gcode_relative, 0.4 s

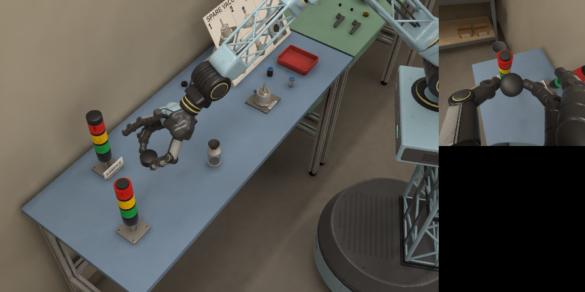R 874 417 292, 55 45 -71, 68 -73 6, 41, tips 0 -34 176, 30 94 176, 0 31 178, -30 95 176. Camera 500 1295 1441, 13 -63 -77, -98 -19 0

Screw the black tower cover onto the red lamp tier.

G91 G1 X38.7 Y51.7 Z3.2 A0.0 B0.1 C14.4 S26.9
